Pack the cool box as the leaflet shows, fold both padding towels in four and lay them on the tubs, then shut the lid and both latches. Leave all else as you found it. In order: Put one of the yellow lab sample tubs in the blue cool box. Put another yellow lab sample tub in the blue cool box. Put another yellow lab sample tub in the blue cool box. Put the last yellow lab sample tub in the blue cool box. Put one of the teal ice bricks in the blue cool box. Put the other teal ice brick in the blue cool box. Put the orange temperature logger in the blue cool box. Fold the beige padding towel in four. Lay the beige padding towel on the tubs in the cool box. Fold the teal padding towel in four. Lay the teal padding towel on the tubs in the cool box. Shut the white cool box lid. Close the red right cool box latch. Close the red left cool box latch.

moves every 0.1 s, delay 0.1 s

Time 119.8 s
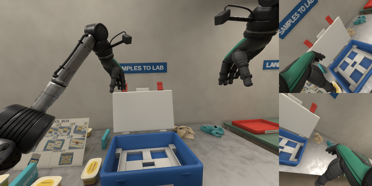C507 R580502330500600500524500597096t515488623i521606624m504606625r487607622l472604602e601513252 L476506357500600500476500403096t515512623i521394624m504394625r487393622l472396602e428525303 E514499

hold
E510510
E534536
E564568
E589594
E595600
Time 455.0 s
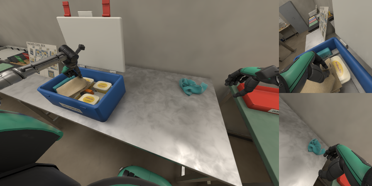C545 R597569324502598517508483598047t515516624i521578625m504577625r488578622l472580609e623550215 L392589385506598519595500470000t515462623i516444624m507455563r490457556l478458551e386540286 E520540

L509492494
L507494496
hold
hold
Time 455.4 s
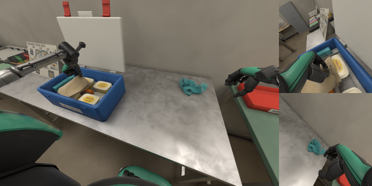C545 R597569324502598517508483598047t515516624i521578625m504577625r488578622l472580609e623550215 L396586382506598519595500470000t515462623i516444624m507455563r490457556l478458551e386539285 E520540

hold
hold
L501501501
L501503502
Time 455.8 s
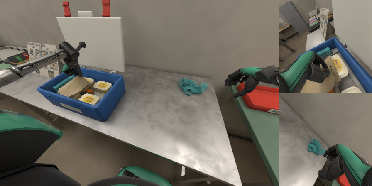C545 R597569324502598517508483598047t515516624i521578625m504577625r488578622l472580609e623550215 L396585382507598519595499470000t515462623i516444624m507455563r490457556l478458551e386539285 E520540

L501506503
L500508503
L500508503
L499508504
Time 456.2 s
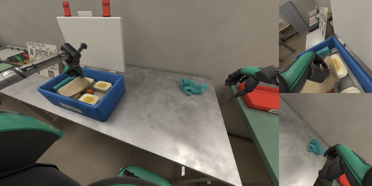C545 R597569324502598517508483598047t515516624i521578625m504577625r488578622l472580609e623550215 L397588384507598519595499470000t515462623i516444624m507455563r490457556l478458551e386540286 E520540

L497507504
L494506505
L493505504
L493506503
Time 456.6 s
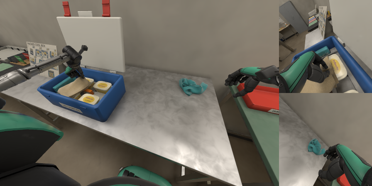C545 R597569324502598517508483598047t515516624i521578625m504577625r488578622l472580609e623550215 L395591385507598519595499470000t515462623i516444624m507455563r490457556l478458551e387541287 E520540

L493505503501500500500
L492504503
L492505503
L493506503
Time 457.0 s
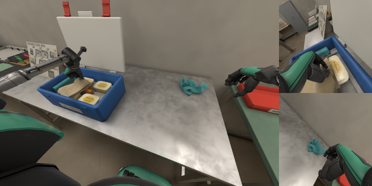C545 R597569324502598517508483598047t515516624i521578625m504577625r488578622l472580609e623550215 L392593387507598520595500470000t515462623i516444624m507455563r490457556l478458551e387542288 E520540

L494507503
L495507502e501499502
L496508501e500498500
L497508501
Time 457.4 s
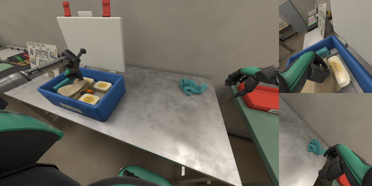C545 R597570324502598517508483598047t515516624i521578625m504577625r488578622l472580609e623550215 L390596388507598519595499470000t515462623i516444624m507455563r490457556l478458551e388543288 E520540

L498509501
L500507501
L500505500
hold
